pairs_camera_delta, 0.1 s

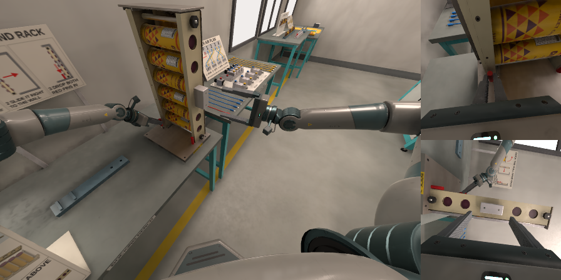R 59 -156 590, -91 -31 28, 0 -68 -73, 110. L -307 -107 838, 40 6 92, 82 42 -38, 14. Base. Camera 623, 0 -68 -73

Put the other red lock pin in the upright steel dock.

R: position x=+0 y=+0 z=+0 | L: position x=+4 y=+4 z=+13 rotation rx=+0.3 ry=-0.1 rz=-0.1 grip=-7 | base forward=+0 left=+0 turn_left=+0.0
